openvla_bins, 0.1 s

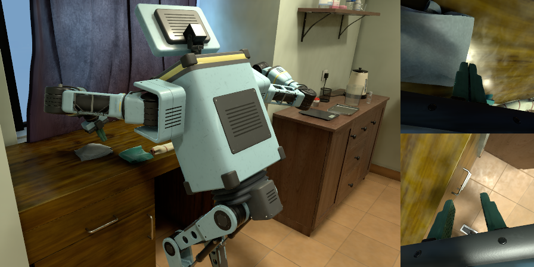R 324 -182 1818, -2 81 59, 100 5 -4, 40. L -469 24 1512, 22 78 59, 65 -57 51, 1. Base. Camera 1399, 4 -93 -36

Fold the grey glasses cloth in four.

128 128 128 128 128 128 92 120 129 119 122 126 132 94 128 128 128
